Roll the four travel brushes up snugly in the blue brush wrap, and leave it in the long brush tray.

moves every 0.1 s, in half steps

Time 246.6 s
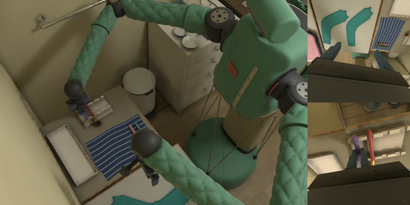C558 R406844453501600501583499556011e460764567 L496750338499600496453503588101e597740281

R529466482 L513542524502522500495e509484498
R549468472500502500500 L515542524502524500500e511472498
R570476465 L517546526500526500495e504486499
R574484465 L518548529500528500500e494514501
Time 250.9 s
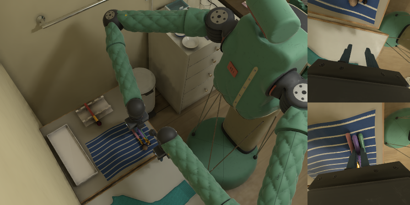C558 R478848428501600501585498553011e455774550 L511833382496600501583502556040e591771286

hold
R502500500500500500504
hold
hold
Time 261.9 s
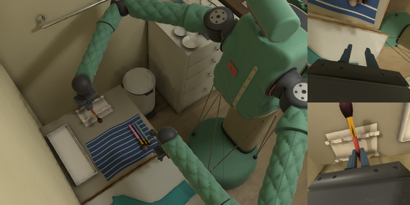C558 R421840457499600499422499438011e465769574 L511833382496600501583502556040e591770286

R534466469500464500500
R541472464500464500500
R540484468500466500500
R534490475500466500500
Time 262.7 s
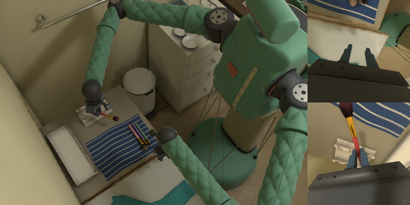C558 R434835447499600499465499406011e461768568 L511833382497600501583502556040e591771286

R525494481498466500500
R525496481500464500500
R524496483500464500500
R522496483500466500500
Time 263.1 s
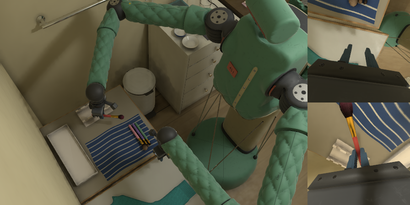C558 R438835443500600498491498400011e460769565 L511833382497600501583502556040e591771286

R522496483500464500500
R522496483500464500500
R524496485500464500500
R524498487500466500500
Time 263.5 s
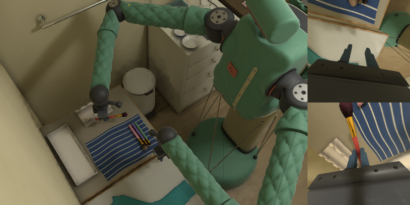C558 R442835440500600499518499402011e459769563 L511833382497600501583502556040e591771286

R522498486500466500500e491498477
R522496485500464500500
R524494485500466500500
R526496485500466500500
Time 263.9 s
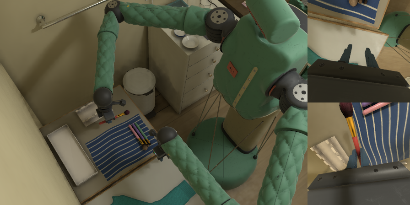C558 R446835437501600499543499410011e458768560 L511833382497600501583502556040e591771286

R524496483500466500500
R524498483500464500500
R525496481500464500500
R527496481500464500500
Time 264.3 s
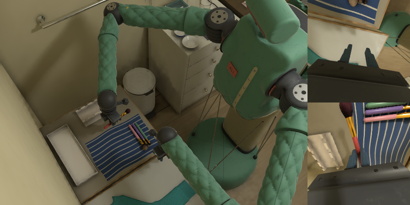C558 R450835433501600499566498425011e457769557 L511833382497600501583502556040e591771286

R527498481500466500500
R527498481500466500500
R529498480500464500500
R529500480500464500500e490500471
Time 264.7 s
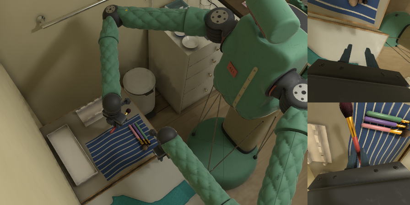C558 R455835429501600499584499445011e455769553 L511833382497600501583502556040e591771286

R529502480500466500500
R531500480500464500500
R533500481500464500500
R533500481500464500500
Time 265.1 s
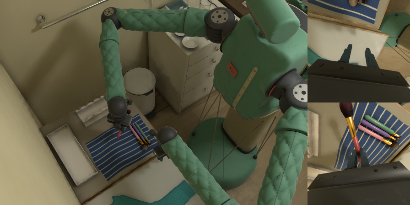C558 R460836425501600500594499466011e454769548 L511833382497600501583502556040e591771286

R531502480500466500500
R531502480500466500500
R529502482500466500500
R528504484500464500500
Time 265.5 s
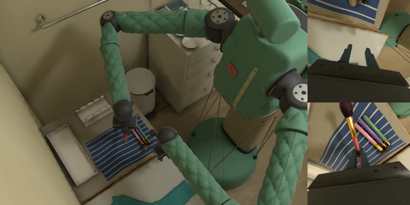C558 R466837420502600500600499496011e453770544 L511833382497600501583502556040e591771286

R528504484500464500500
R529506482500464500500e495502470
R526506483500466500500e494500472
R524508487500466500500
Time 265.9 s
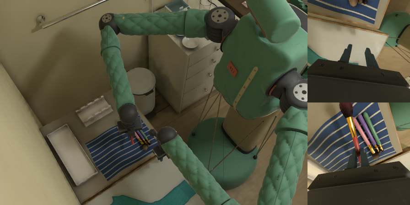C558 R471839416501600501597498522011e452770539 L511833382496600501583502556040e591770286

R522508486500466500500
R520508486500466500500
R517520488502470500500
R517532488503474503500
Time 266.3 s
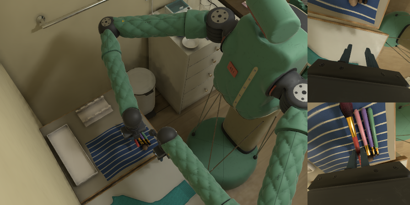C558 R475844413501600502589498545011e451772534 L511833382496600501583502556040e591770286

R514532491503480503500
R509524496504486501500
R504512499
hold
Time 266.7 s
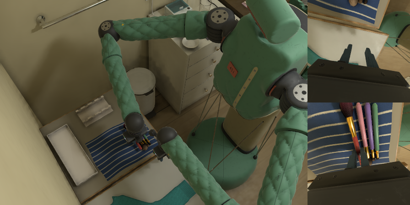C558 R476848412500600504585498553011e451774531 L511833382496600501583502556040e591770286

hold
R502504500
R502512500
R502514500
R502518502
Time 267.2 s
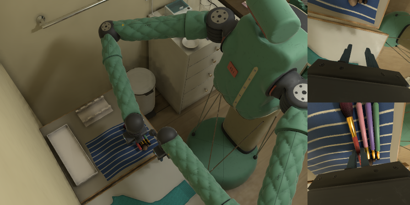C558 R476849411500600504585498552011e451775531 L511833382496600501583502556040e591770286

hold
R503510503500498502504
hold
R502496500500500500500
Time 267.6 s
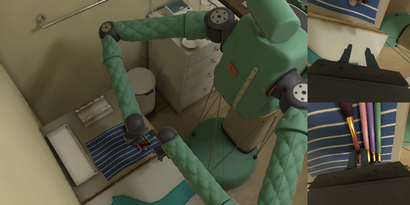C558 R476852412499600504585499553015e451776531 L511833382497600501583502556040e591770286

hold
R502494498
R502482498
R500470498498500500500
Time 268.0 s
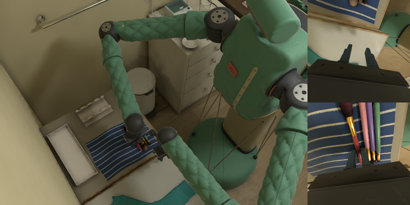C558 R476851412500600504585498553015e451775531 L511833382496600501583502556040e591770286

R500464500498500500505
R502464500498500500500e496482499
R504476501
R502490500500500500497
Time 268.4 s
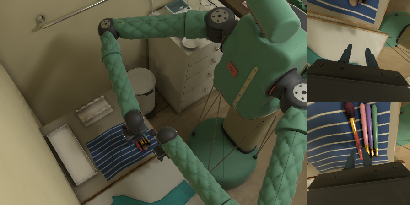C558 R476844411500600502585499553020e451772532 L511833382496600501583502556040e591770286

hold
hold
hold
hold
hold
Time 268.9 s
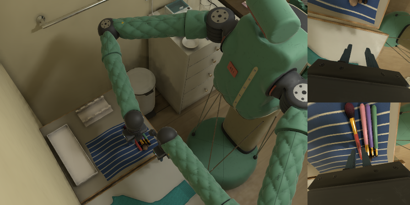C558 R476844411500600502585499553017e451772532 L511833382496600501583502556040e591770286

R503492513
R504486526498500500506
R505480540
R507476551498500498503
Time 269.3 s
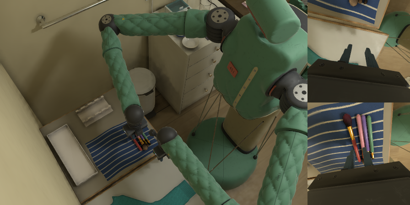C558 R477842418501600501585499553026e452770538 L511833382496600501583502556040e591770286

R508482555
R509490558
R511496558
R514498555500500500503
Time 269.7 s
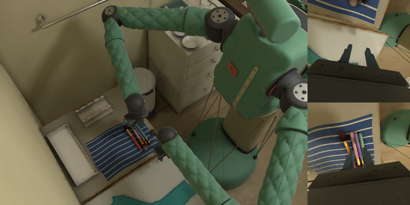C558 R478840431501600501585499553029e455768551 L511833382496600501583502556040e591770286

R518502557
R520504556
R518504545
R515500532
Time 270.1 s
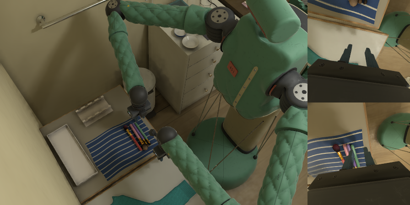C558 R482841441501600501585499553029e459768562 L511833382496600501583502556040e591770286

R509498516
hold
hold
R502502500 L497498514500500500503
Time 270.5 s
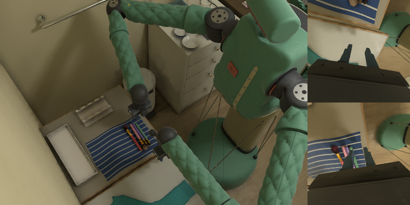C558 R482841443501600501585498553029e460768564 L511833382497600501583502556040e591770286

R502504502500500500503 L491500531500500500494
R502508502e497500495 L485502548
R502512502 L483506558500500502488
R500512502500500500497 L483512558
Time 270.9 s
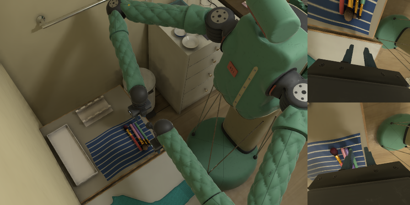C558 R482844443502600501585498553032e460768565 L507834393496600501583502556031e581773291

R500510502 L483516549500500500496
R502512502 L483518545
R503512505500500502497 L486522544
R503512505 L486532542
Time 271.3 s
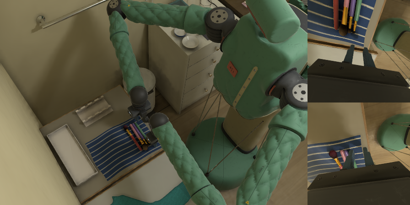C558 R482847444501600501585499553027e460769565 L503839403497600501583502556027e572778298

R501510504500500500497 L487540538500500502497e466526531
R502510502 L491538529
R502506500 L496528519
R502502498 L500514508
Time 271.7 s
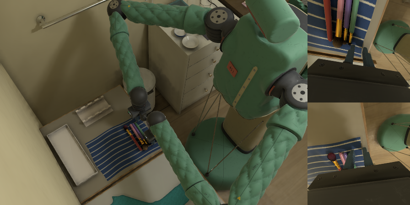C558 R481850445502600501585498553024e461770566 L501847408496600501583503556024e567782303

L503504503
hold
hold
R497498503500500500504 L503496495500500500504
R490498506 L502496490
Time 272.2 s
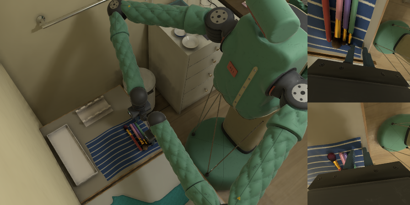C558 R481850445502600501585498553027e461771566 L501848408496600501583503556028e567783303

R486498507 L503498486
R487498505 L503500486
R493502503 L502502490
R498506500 L501506496
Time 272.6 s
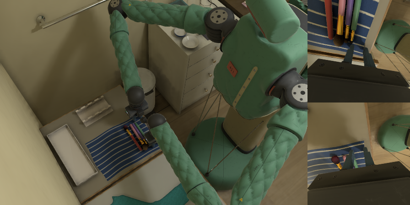C558 R478850446502600501585498553028e462770568 L501848406496600501583503556028e569783302

R500508498 L502508500
R502506498 L502508502
hold
hold
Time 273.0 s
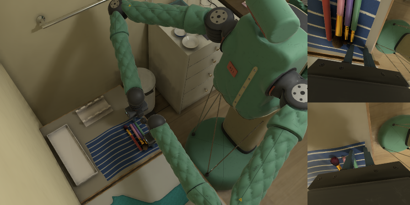C558 R478852446502600501585498553028e462771567 L501850406496600501583503556028e569784302

hold
hold
R502498500 L502498498
R502500500 L502500498
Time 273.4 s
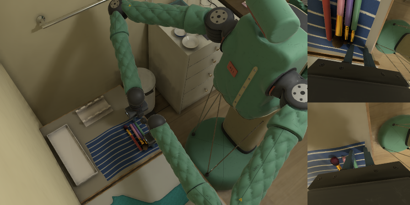C558 R478852446502600501585498553028e462771568 L501850406496600501583503556028e569784302

R502502498 L502502500
R502502498 L502502500
R502502498
hold
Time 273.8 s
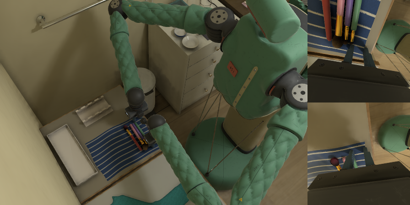C558 R478852446502600501585498553028e462771567 L501850406496600501583503556028e569784302

hold
hold
R502502498500500500494 L502504500500500500494
L502502500
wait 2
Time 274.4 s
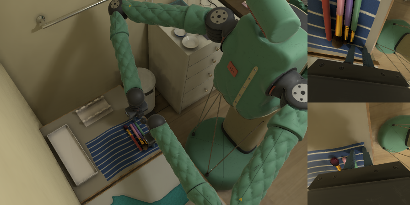C558 R478852446502600501585498553022e461771567 L501850406496600501583503556023e568784302

R502500500500500502494 L502502498500500500494
hold
R502502498500500500497 L502502498500500500497
hold
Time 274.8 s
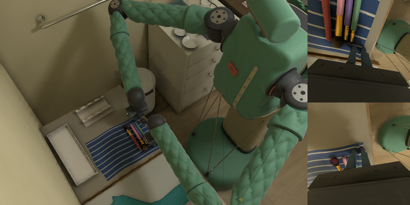C558 R478852446501600501585498553014e461771567 L501850406497600501583502556015e568784302

R502502498500500500495 L502500498500500502495
L502502498
R502500500500500500497 L500502498500500500497
hold
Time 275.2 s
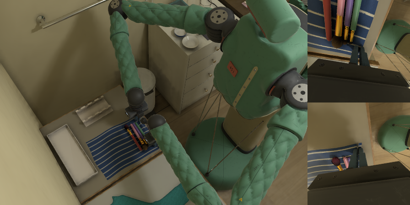C558 R478852446502600501585498553004e461771567 L501850406496600501583502556006e569784302

R502502500500500502497
hold
L502502498500500500497
hold
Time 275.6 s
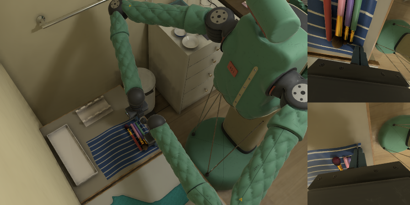C558 R478852446501600501585499553002e462771567 L501850406497600501583502556002e569784302

hold
R502502500500500500504
L502502498500500502497
hold
hold
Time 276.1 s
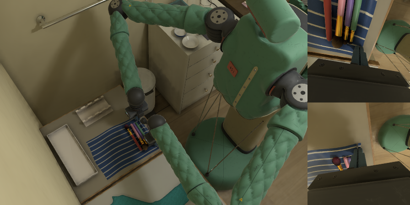C558 R478852446501600500585499553002e462771567 L501850406496600501583503556002e569784302

L502502498500500500504
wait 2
R502498500502500498500 L503498497500500498500
R500494500 L503494497
R500488502503500497500 L501490494501500496500
R500482502503500495500 L499484494503500495500
